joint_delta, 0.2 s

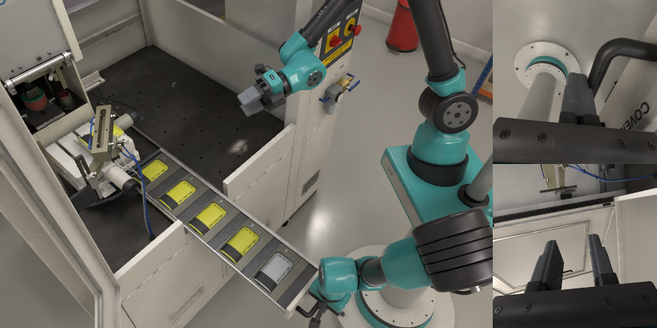R joints 8 18 120 146 32 -93, 629 -209 391, 93 28 -25, -21 -17 -96, 33. L joints 6 48 136 -104 21 138, 478 209 3, -1 1 -100, 63 -78 -1, 0. Camera 762 580 1098, -11 -63 -77, -99 17 0

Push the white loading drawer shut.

L492503494512498493500
